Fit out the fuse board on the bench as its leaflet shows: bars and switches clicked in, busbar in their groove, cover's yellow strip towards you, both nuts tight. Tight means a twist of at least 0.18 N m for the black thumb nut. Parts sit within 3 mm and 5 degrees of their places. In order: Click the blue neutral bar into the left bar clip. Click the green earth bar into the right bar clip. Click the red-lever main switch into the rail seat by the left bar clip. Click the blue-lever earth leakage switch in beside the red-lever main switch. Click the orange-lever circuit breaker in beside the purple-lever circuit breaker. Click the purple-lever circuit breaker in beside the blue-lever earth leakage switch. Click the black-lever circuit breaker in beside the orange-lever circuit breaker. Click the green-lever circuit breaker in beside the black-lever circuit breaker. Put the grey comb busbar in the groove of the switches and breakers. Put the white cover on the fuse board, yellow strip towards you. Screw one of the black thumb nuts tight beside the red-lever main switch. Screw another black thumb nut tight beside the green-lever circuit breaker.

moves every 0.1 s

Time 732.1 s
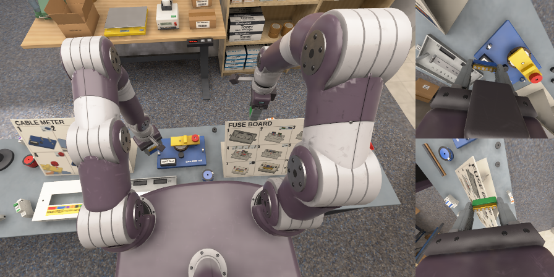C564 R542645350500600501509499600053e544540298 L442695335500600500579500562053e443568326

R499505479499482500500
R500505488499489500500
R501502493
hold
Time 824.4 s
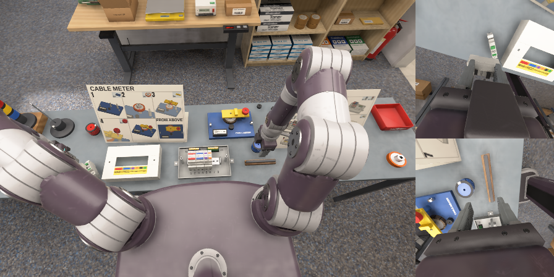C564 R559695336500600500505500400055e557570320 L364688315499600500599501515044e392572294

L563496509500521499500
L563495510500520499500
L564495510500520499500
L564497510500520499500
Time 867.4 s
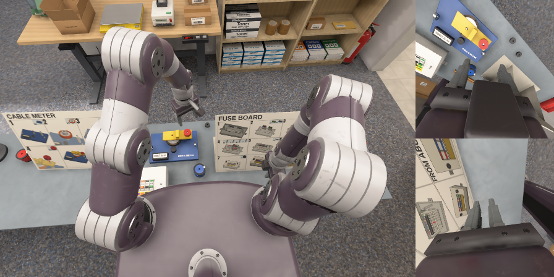C564 R564701309500600500506500400020e561574304 L479673359500600500583500556065e467560317

B514461498
B511470498
B508479499
B504489500
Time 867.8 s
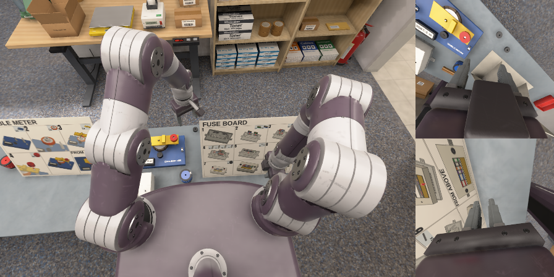C564 R563701309500600500506500400020e560574304 L478673359500600500583500556065e466560318

hold
hold
hold
hold
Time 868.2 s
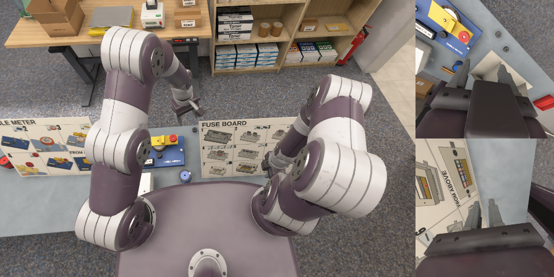C564 R564700310500600500506500400020e563574305 L479673359500600500583500556065e469560319

hold
hold
hold
hold
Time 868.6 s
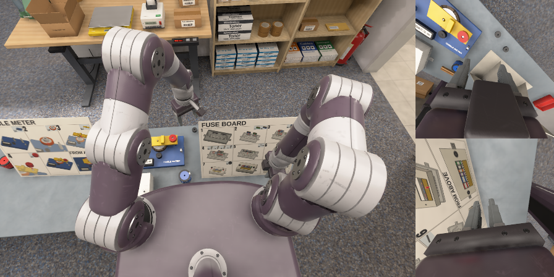C564 R564701310500600500506500400020e562574304 L479673359500600500583500556065e468560318

L498505503500497500500
L498512509500492500497
L501520515500486500507
L504527520501480500490
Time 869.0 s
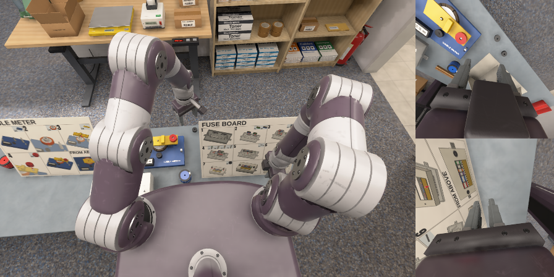C564 R564701310500600500506500400020e562574305 L479678364500600499576501565062e468566322

L505536523501476500492
L506542524501475500492
L505547520501480500500
L503547514501486499487
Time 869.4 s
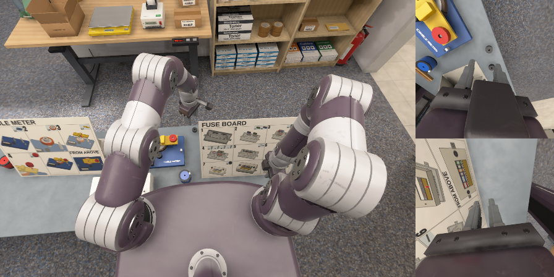C564 R564701310500600500506500400020e562574305 L481693372499600499552501585045e471585331

L501542508502492499500
L500535503502496500500
L500525500
L500515500
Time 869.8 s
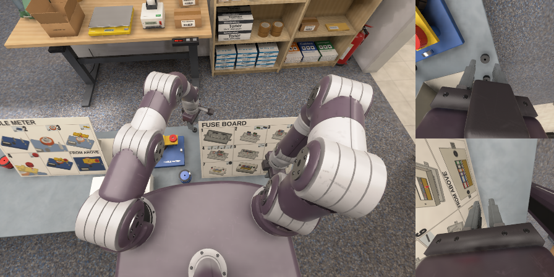C564 R564701310500600500506500400020e562574304 L482711376500600499542501591041e471600333

L500507500
hold
hold
hold
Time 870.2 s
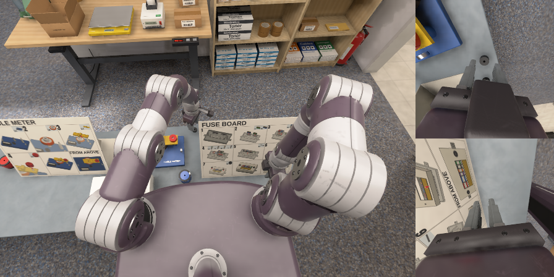C564 R564701310500600500506500400020e562574305 L482713376500600500543500590041e471602334

L500507498
L500516498
L500520498500501499500
L500518498
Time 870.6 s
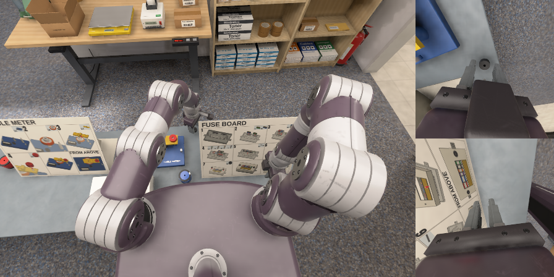C564 R564701310500600500506500400020e562574304 L482720375500600499543500590041e471607334

L499514498
L499509498501500500500
L500504499
L500501499
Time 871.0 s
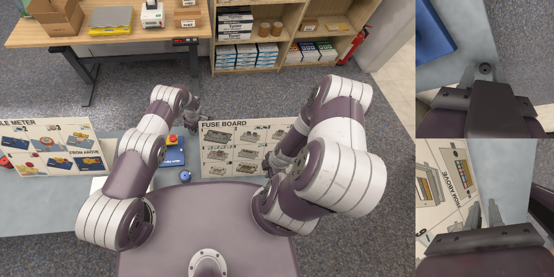C564 R564701310500600500506500400020e562574305 L482724375500600500543500590041e471612334

hold
L499499499500500500460
hold
hold
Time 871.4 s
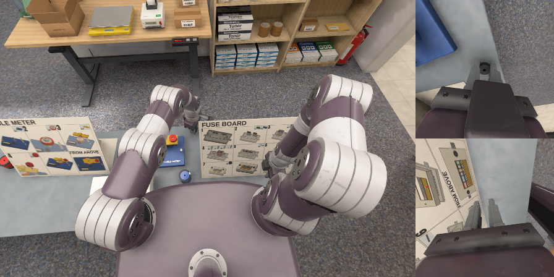C564 R564701310500600500506500400020e562574304 L482724375500600500543500590024e471612334

hold
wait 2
R496494502500498500500 L498493499
R491488506500495500500 L497485499
R486477510500492500500 L498473499
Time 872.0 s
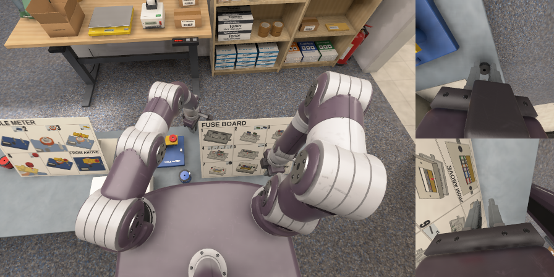C564 R562697312500600500511500401020e560571304 L482720375500600500543500590023e471608334

R482467513500490500505 L498464498500498500500
R480462515500489500500 L495462495500494500500
R479460516500488500497 L491465492499491500500
R480463515500489500500 L489471492499489500500
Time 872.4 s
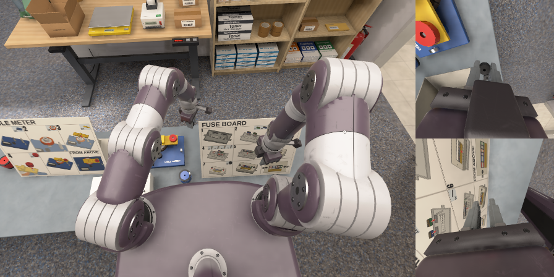C564 R554681319501600500528500404022e551558299 L480705374501600501534499594023e470593333

R484472512499491501500 L488481492499488500500
R488479510499493501500 L489489492499488500500
R488481509500494501500 L489491492500488500500
R489481507500494501500 L489490492500488500500
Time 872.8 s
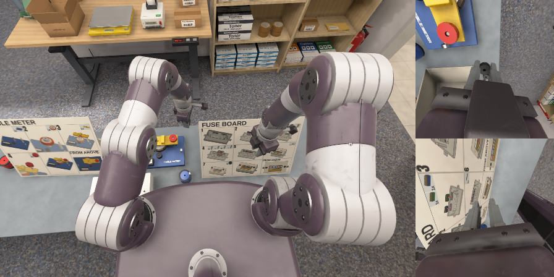C564 R548672323500600500538500407022e547552294 L475700370501600500517499599023e467585331

R489478508500493501503 L487490490500485500500
R483468514500490500500 L478488482499475500500
R477458521500486500500 L468486475499466500500
R474455527500482500500 L463486473499461501500
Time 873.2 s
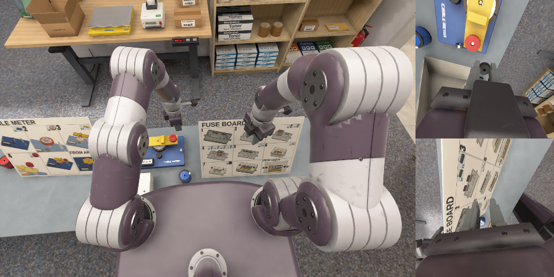C564 R540656331501600500553500416025e544545288 L464694362501600500475500597023e461577329

R473461531500480500504 L462487473499460501500
R472470537500478501500 L462487473500460501500
R473479541499477501503 L464487474500461501500
R473492543500477501500 L467488477499464500500
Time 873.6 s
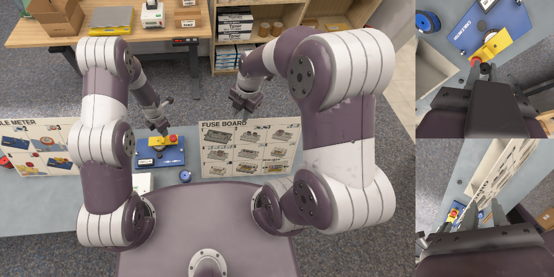C564 R529645347501600499578499438032e540544293 L449689351501600501425500566023e451568325

R473506543500478501500 L472490480499470500500
R474520542501479501500 L481492485499479501500
R475532539501481501504 L488495491499487501500
R478541533501483500500 L495497495
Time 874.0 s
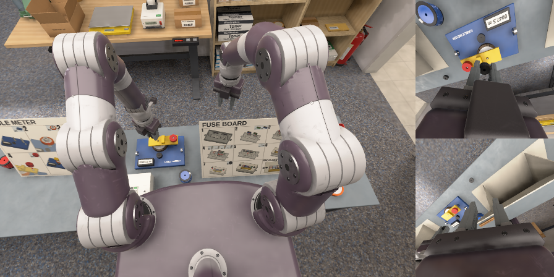C564 R517655365501600498593499464036e533554310 L441686346500600500410500543023e444564321

R481547526502485500500 L499498498500498500500
R483552516502488501500
R485555508502491501500
R486558504502493501500
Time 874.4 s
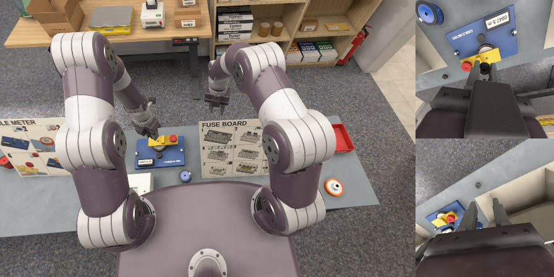C564 R510675371501600499598499479036e526570322 L441686345500600500409500542023e444563321

R487560502501494501503
R487560501501495501500
R488558501501495501500
R491550500502496501500
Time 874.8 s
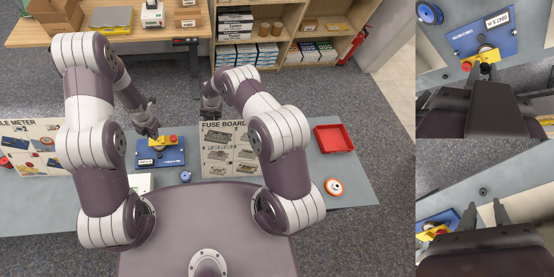C564 R505700372500600498599499488039e521591330 L441686345500600500409500542023e444563321

R494540499502497500500
R498528498
R500516498e490496526 Le500501500
R501507499501500501500
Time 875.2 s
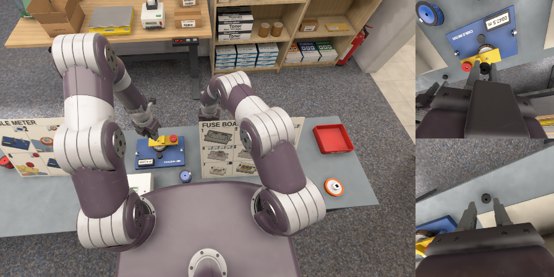C564 R502713373501600499600499491039e518600334 L441687345500600500409500542023e444564321

hold
hold
R500498500
hold
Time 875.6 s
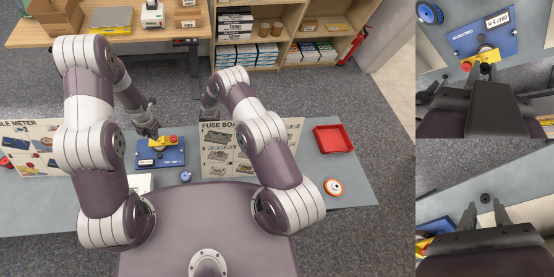C564 R503715372500600500600500491039e517598337 L441687345500600500409500542023e444564321

hold
R500498500 L501499499
L502499499
hold
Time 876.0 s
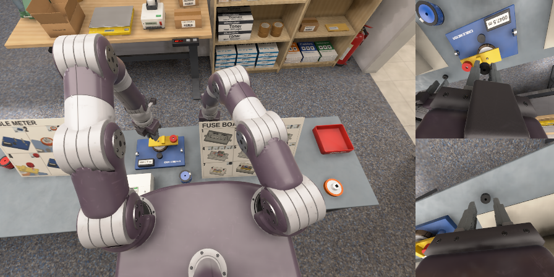C564 R503715372500600500600500491039e517598337 L442687345500600500409500542023e444564321

hold
hold
R500507499
R500516499
R500519499
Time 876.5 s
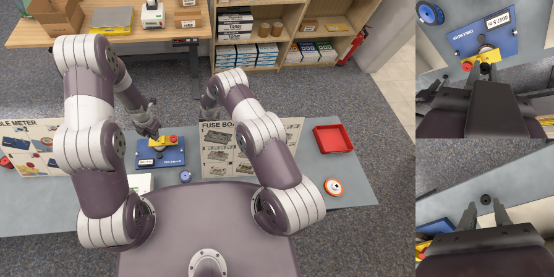C564 R502718372500600500600500491039e516601338 L442687345500600500409500542023e444564321

R501517499
R502513498
R502509498
R501504499
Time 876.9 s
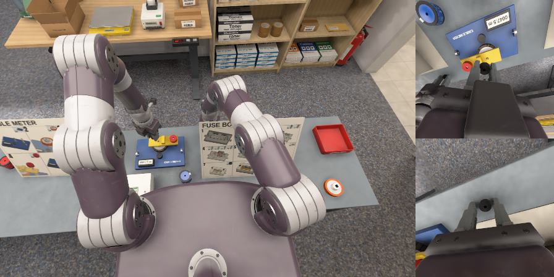C564 R503724372500600500600500491039e516607338 L442687345500600500409500542023e444564321

hold
hold
R500499499500500500461
hold
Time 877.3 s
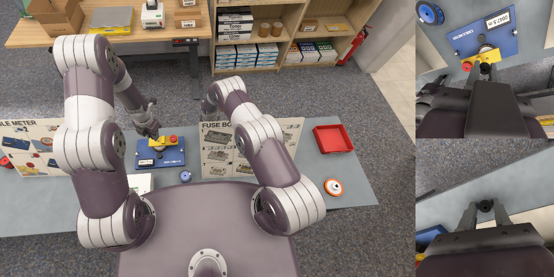C564 R503725372500600500600500491037e516608338 L442687345500600500409500542023e444564321

hold
hold
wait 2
R499493499
R498485498
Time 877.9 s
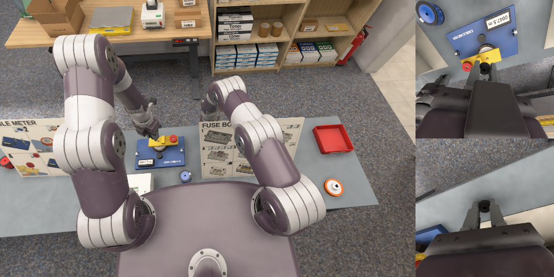C564 R502724372500600500600500491025e516607338 L442687345500600500409500542023e444564321

R499473498
R501462498
R506452498499501500500
R513446497499502500500
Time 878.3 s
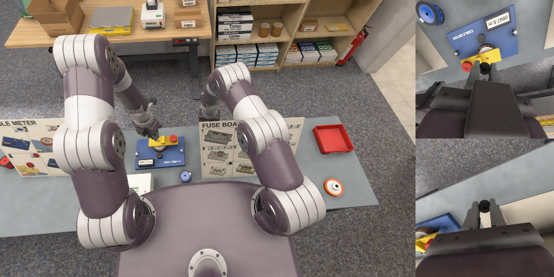C564 R503712371500600500600500491025e517592336 L442687345500600500409500542023e444564321

R519444496499504499500
R524446494499506499500
R529449493499507500500
R533451492499507500500
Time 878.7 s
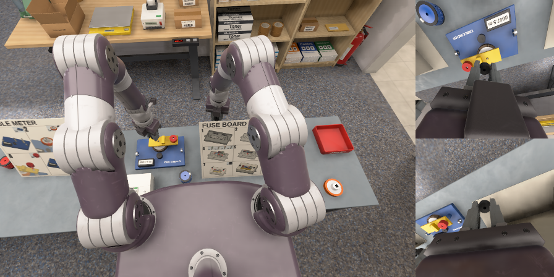C564 R513686369499600501598501482025e525571331 L442687345500600500409500542023e444564321

R535451492499507499500
R535449491499507499500
R534449491499507499500
R533451492499507499500
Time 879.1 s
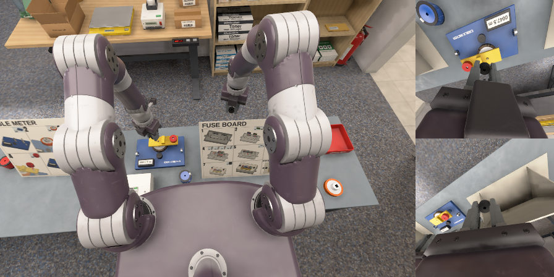C564 R527664366500600501596501472025e535554321 L441687345500600500409500542023e444564321

R530456493499507499500
R526463493499506500500
R519473495499504500500
R512483498
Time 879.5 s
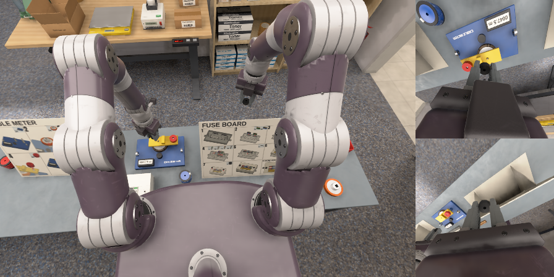C564 R538648364499600500593501464025e542544312 L441687346500600500409500542023e444564321

R506492499500501499500
hold
hold
hold
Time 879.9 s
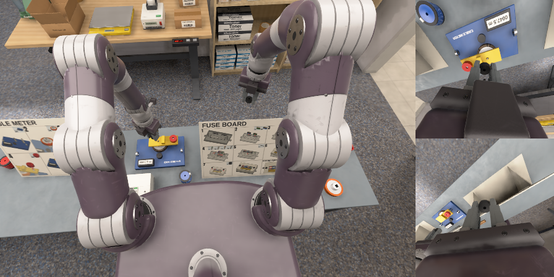C564 R540647364500600500593500463025e543544311 L441687345500600500409500542023e444564321

B499502500
B494507500
B488515500
R498497496 B482524500
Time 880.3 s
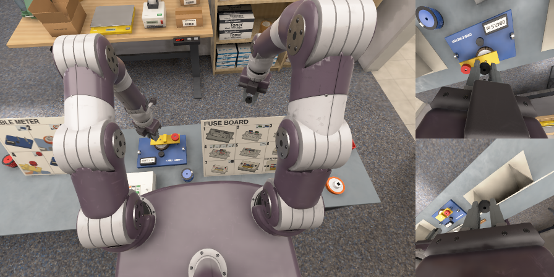C564 R539647363500600500593500463025e542543311 L441687344500600500409500542023e444564320

B476532500
B471538500
B468544499
B465548499
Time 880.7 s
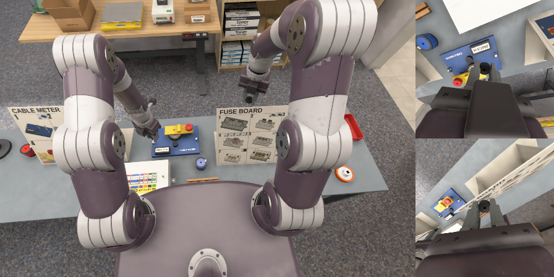C564 R539646364500600500593500463025e545543313 L441687345500600500409500542023e446564323

L500500500 B461551500
B459553500
B459554500
B460554500
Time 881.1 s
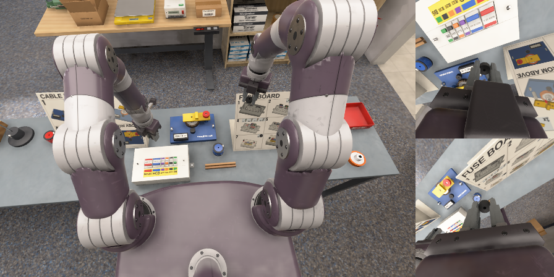C564 R540646364500600500593500463025e546543314 L441687345500600500409500542023e447564324

B462552499
B464548499
B467542500
B472537500
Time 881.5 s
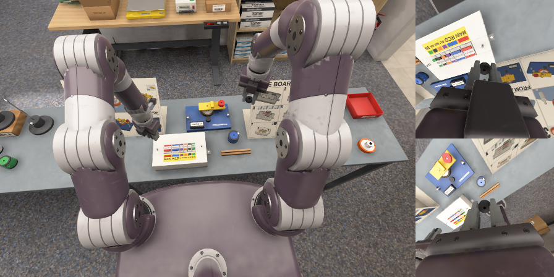C564 R540646364501600500593500463025e544544312 L442687346501600500409501542023e445564321

B477531500
B483523500
B489515500
B495507500
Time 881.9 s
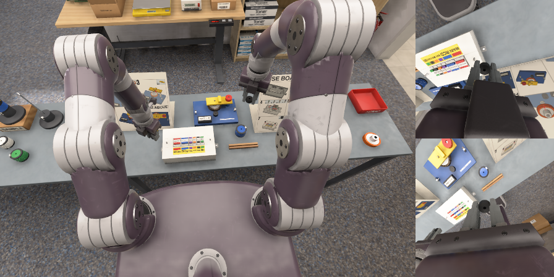C564 R540646365501600500593500463025e545544313 L442687346501600500409500542023e446564322

hold
hold
hold
R499498498500500500500
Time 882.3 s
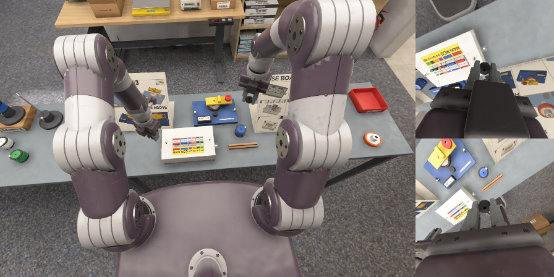C564 R539647364500600500593500463025e542544311 L441687345500600500409500542023e444564321

hold
R499499498
hold
hold
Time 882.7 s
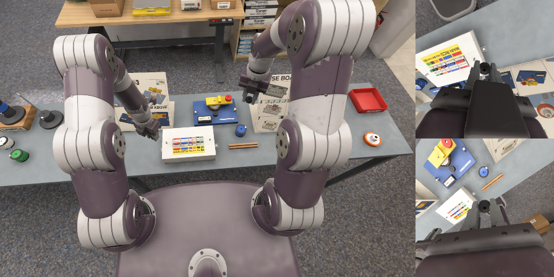C564 R540646364500600500593500463025e543544311 L441687345500600500409500542023e444564321

hold
R495505498500498500500 L506502500500499500500
R488513496500496500500 L511505500500498500500
R481523492500494500500 L514511500500497500500
